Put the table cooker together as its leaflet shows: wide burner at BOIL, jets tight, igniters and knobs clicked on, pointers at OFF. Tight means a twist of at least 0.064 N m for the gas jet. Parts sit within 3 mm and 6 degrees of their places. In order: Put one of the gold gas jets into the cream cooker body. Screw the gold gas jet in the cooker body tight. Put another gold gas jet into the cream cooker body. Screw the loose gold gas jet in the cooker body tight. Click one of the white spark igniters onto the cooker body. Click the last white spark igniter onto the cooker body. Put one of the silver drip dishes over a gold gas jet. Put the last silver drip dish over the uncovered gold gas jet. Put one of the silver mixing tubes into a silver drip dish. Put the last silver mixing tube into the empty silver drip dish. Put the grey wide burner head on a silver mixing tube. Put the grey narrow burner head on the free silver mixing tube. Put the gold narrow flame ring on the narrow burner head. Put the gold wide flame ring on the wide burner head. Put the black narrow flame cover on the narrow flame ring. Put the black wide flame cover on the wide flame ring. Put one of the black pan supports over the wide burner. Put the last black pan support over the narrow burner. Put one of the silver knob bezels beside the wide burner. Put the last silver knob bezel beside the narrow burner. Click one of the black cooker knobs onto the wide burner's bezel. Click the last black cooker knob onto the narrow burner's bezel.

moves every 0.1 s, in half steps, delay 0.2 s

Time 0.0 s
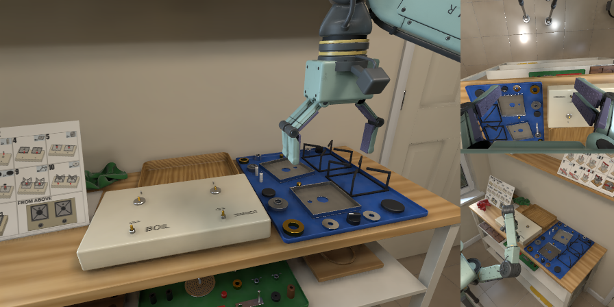C523 R538543342500600500401500486120e607525303

hold
B503500500
B512499500
B524498500
B537498500
B547497500
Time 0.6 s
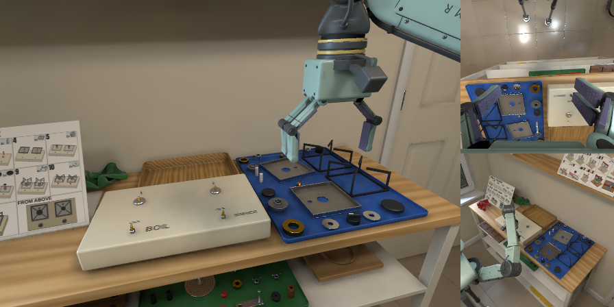C523 R538543344500600500401500486120e607525305

B556496500
B562496500
B565496500
B566496499
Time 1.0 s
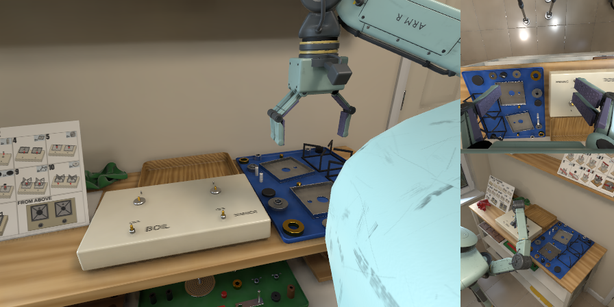C523 R536543365500600500401500486120e606525323

B566495499
B564495500
B558496500
B551497500
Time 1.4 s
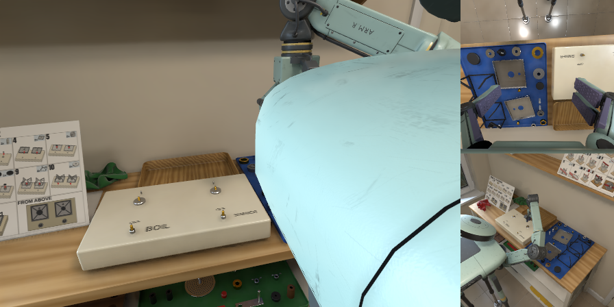C523 R534543394500600500401500486120e604525351

B541498500
B530498500
B518499500
hold
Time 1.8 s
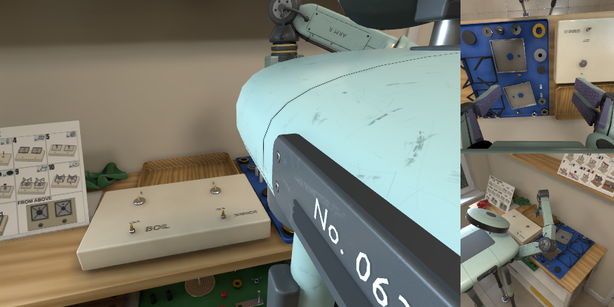C523 R533543415500600500401500486120e602525374

hold
hold
hold
hold
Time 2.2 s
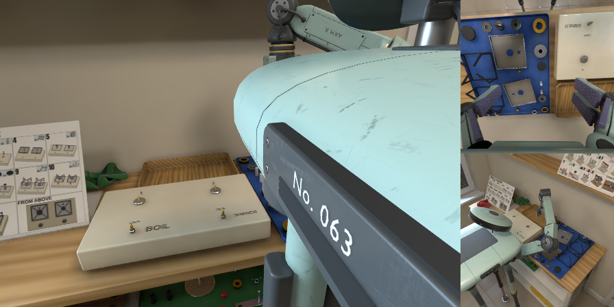C523 R532543417500600500401500486120e601525378

hold
hold
R505510504500502500460
R513524508500506500460
R523542516500510500460
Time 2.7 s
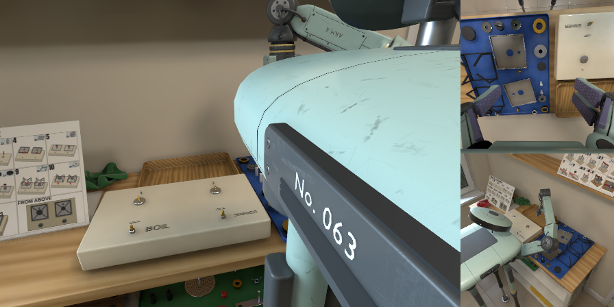C523 R532543417500600500401500486120e602525378

R531556520500512500460
R536568524500514500460
R539572525500518500460e536534485
R541574525500518500460e534532482
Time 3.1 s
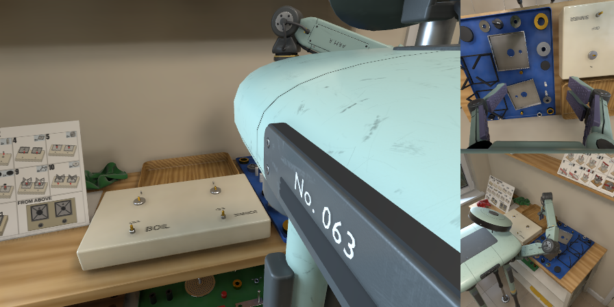C523 R537551420500600500400500492101e606530377

R541574525500518500460
R540574526500516500460
R539578525500516500462
R535578522501516502500
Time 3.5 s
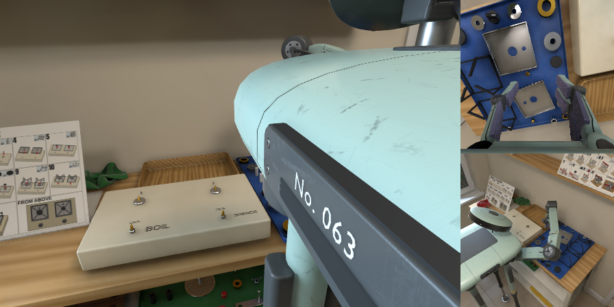C523 R545567425500600500400500505064e613537375

R530580519502514499500
R520576511502508499500e519532492
R509570506e515528494
R503554501
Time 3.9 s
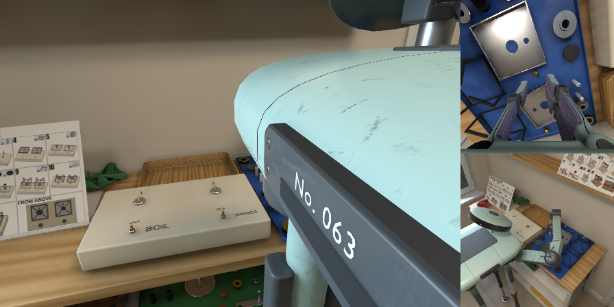C523 R553584430500600500401500517028e618546373

R500538500
R501518502
R500506500
hold
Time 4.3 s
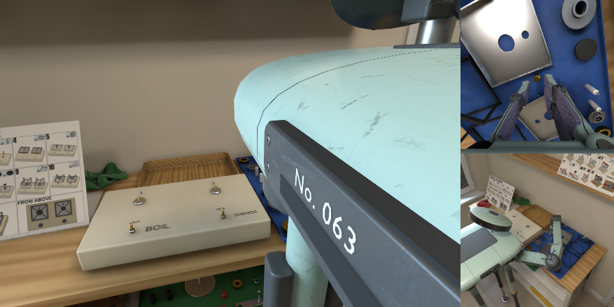C523 R554596431500600500402500518026e621551373

hold
R500506500500500500495
R502514499
R502522499
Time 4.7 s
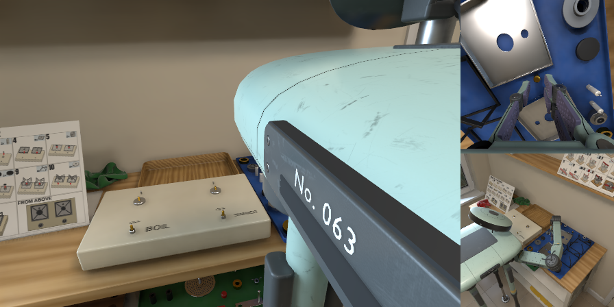C523 R554597431500600500402500518026e621551373

R500524500
R500524500
R500524500
R500522500
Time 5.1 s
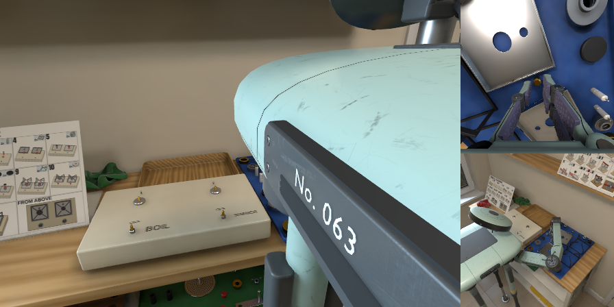C523 R554601431500600500402500518021e621553372

R500520500
R500512500
hold
hold
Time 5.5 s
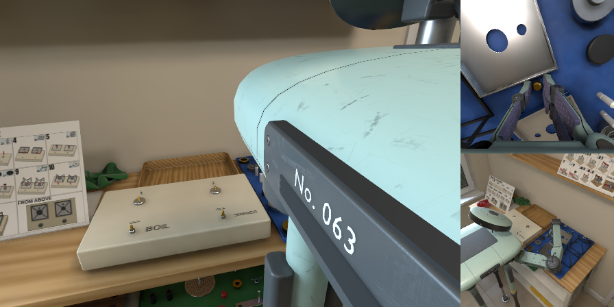C523 R554606431500600500402500518021e622556373

R500500500500500500490
hold
hold
hold
hold
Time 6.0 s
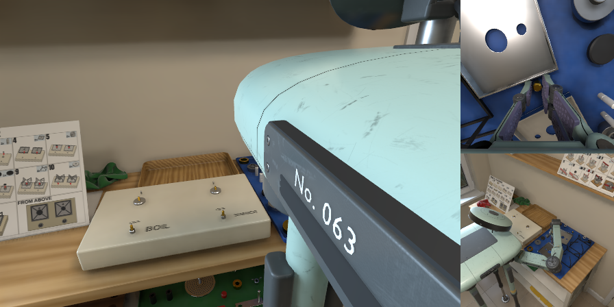C523 R554606431500600500402500518015e622556373

hold
R500500500500500500496
R500500500500500500505
hold
hold
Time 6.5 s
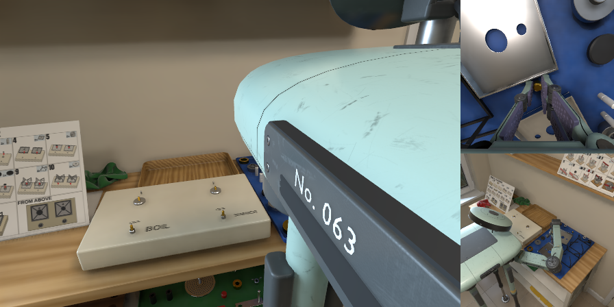C523 R554606431500600500402500518014e622556373

R500486500
R500470500
R496448498500496500500
R489432495500490500500
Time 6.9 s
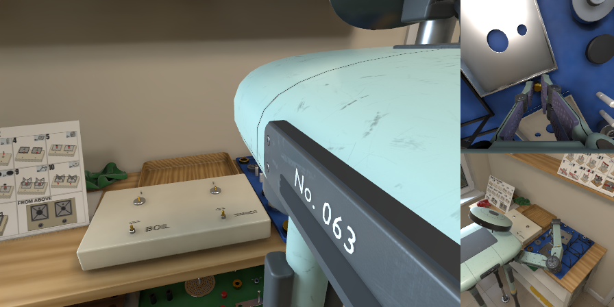C523 R554604431500600500402500518014e622556373

R478422493500482500500
R469418490498474501500
R458424485499468498500
R454438483499466498500
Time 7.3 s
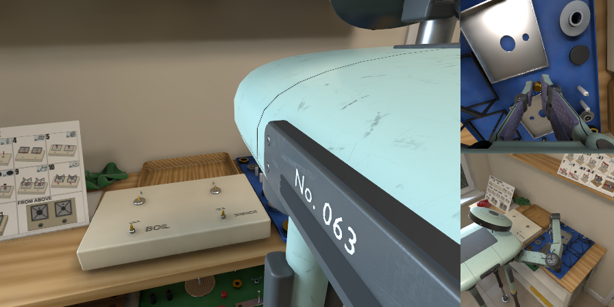C523 R551589430500600501400500508014e620550373

R448462480500464500500e474480525
R444486478498464501500e475492527
R443498476500464500500e475498531
R443498476500462500500e475500534
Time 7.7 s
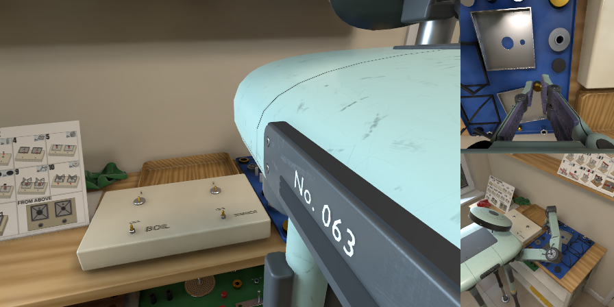C523 R541578426500600500401500483014e614544379

R442498474498462501500e473500535
R440498476498462501500
R440498476500462500500
R443498476501462502500
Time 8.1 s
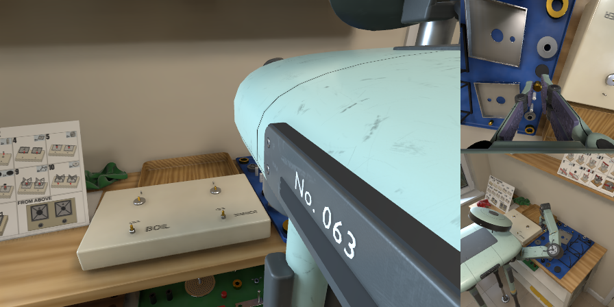C523 R528578420500600500410500457014e608544386

R442498474501462502500
R442500474498462501500
R443500476498464501500
R443498476500464500500e455494530
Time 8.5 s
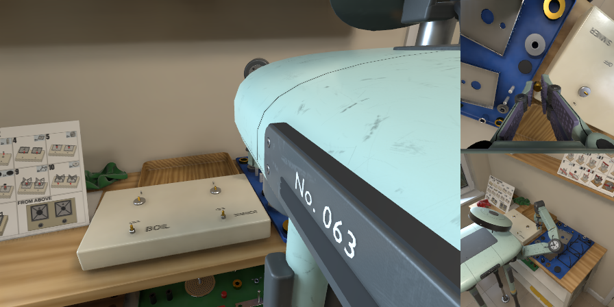C523 R516577415500600500425501433014e600544394

R442498474500464500500e453492530
R442498474500462500500e451496531
R443498476498462501500e448500530
R440500476499462503500
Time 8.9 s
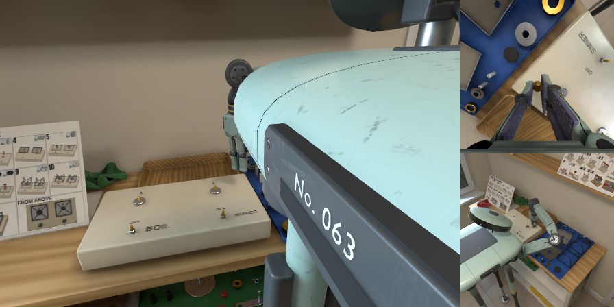C523 R504577410501600500446500416014e590543401

R441504477501466502500
R444510482500470500500
R454516490500476500500
R468518495500484500500
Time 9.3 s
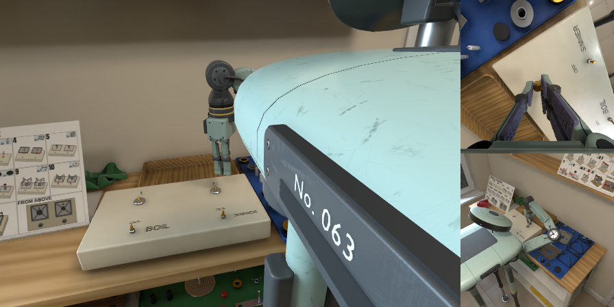C523 R491577405500600500470500405014e579543407

R484510498
R494504499
hold
hold
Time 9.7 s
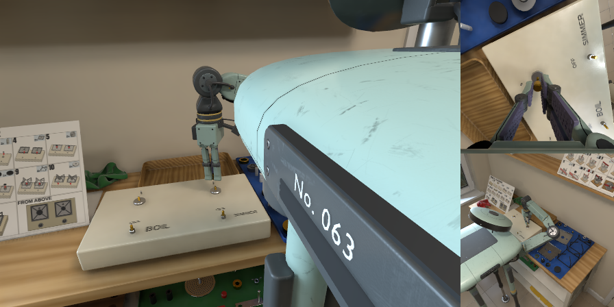C523 R485580404501600500479500402014e572544411

R502506499
R502514499
R502518499
R500518500
R500516500
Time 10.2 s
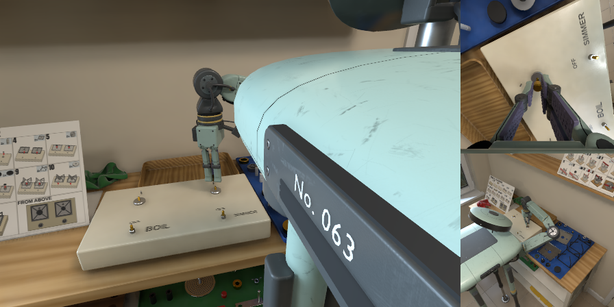C523 R486582404500600500479500402014e572545411

R500516500
R500514500
R500510500
R500508500
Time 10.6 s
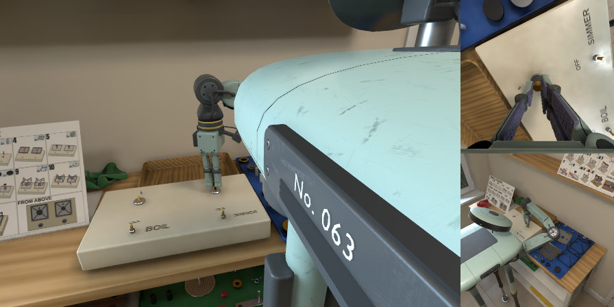C523 R486585404500600500479500402014e573547411

R499506498
hold
hold
R500500500
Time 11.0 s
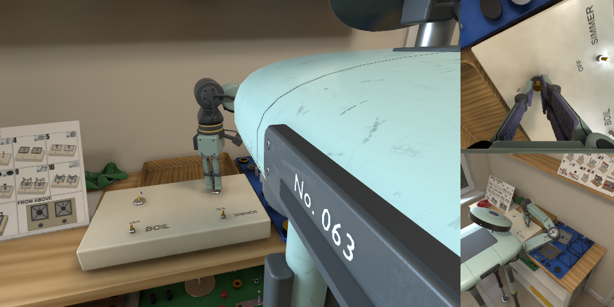C523 R486587404500600500479500402014e573548412

hold
hold
R500502500
R500504500
R500504500
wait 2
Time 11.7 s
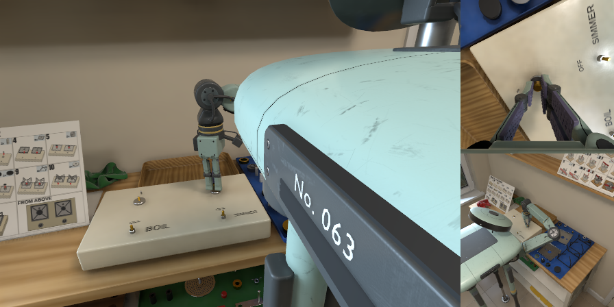C523 R486588404500600500479500402014e573548412

R500502500500538500500e509478489
R500502500500576500500e513458479
R500502500500594500500e511456478
R500502500500596500500e506484491
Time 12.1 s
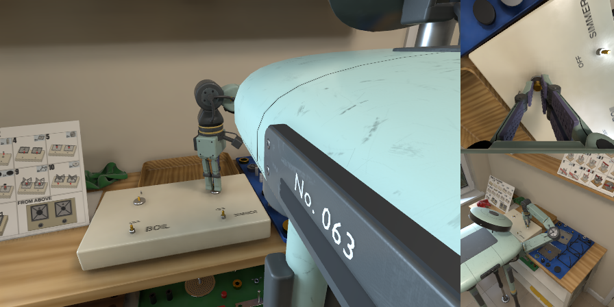C523 R486588404500600500462500408014e573546411

R499502498500596500500e504492495
R499502498500594500500e501502502
R499502498500596500500e502494496
R499502498500596500500e501502502
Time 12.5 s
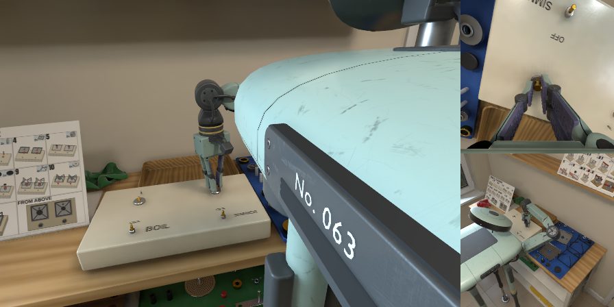C523 R486588404500600500412500453014e575541408

R499502498501598502500e502496496
R497502499501596502500e501504502
R497502499500596500500e499506503
R497502499498596501500e501506504
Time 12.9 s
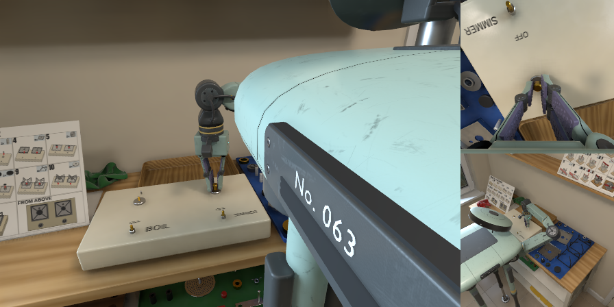C523 R486588404500600500402500522014e575540408

R497502499500596500500e503500501
R498504501500596500500e500502500
R498504501501596502500e502500499
R498504501501588502500e501504502
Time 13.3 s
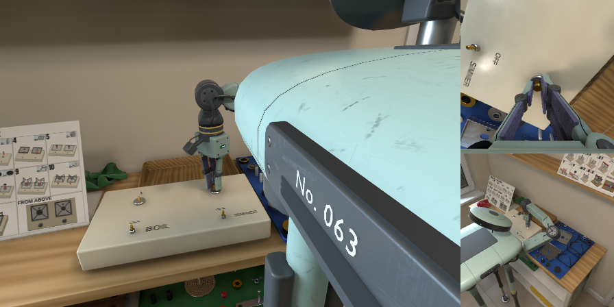C523 R486588404501600500440500580014e575540408

R498504501500558500500e501504502
R498504501500522500500e501504502
hold
hold
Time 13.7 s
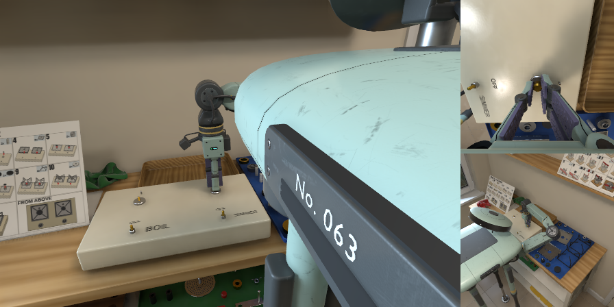C523 R486588404500600500486500599014e575540408

R498504501500538500500e501508504
R498504501500576500500e502500499
R500504500500592500500e501504502
R500504500500596500500e503496498
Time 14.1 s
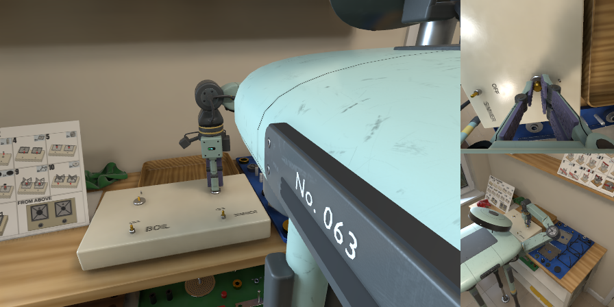C523 R486588404500600500505500600014e575541408

R500504500500594500500e501502502
R500504500500594500500e501504502
R500504500500596500500e499510506
R500504500500596500500e502500499
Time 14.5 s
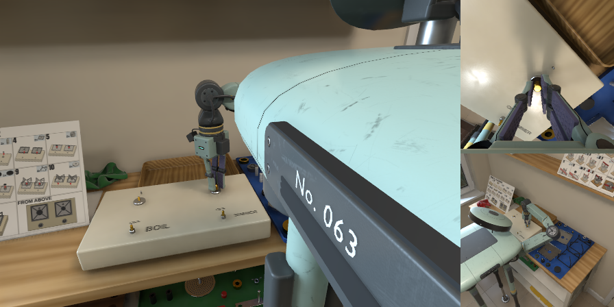C523 R486588404500600500567500574014e575540408

R500504500500596500500e500502500
R500504500500596500500e501496497
R500504500500596500500e500502500
R500504500500596500500e499510506
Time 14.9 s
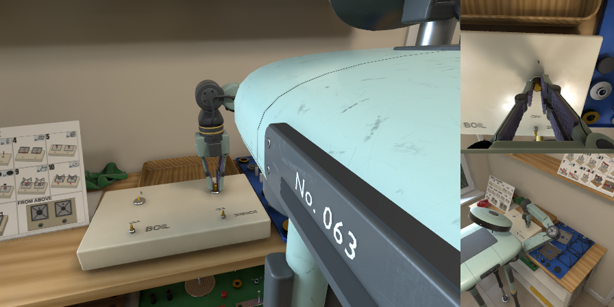C523 R486588404500600500599500513014e575540408

R502504499500594500500e499506503
R502504499500594500500e501490494
R502504499499596498500e501494497
R502504499499592498500e501490494
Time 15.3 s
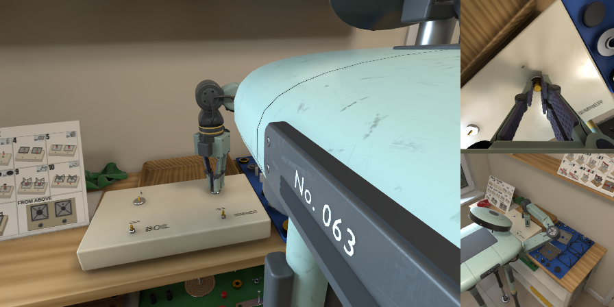C523 R486588404500600500585501447014e575541408

R502504499500558500500
R502504499500520500500
hold
hold
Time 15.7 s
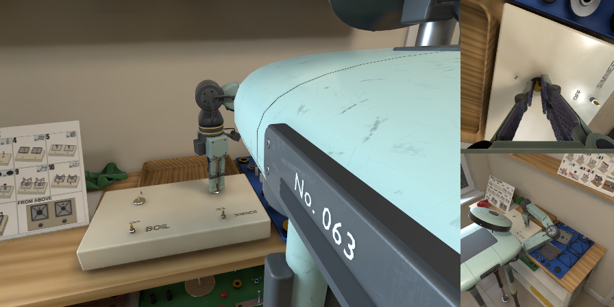C523 R486588404500600501547501412014e575538406

hold
R501502497499498498514
R501502497499498498508
hold
hold
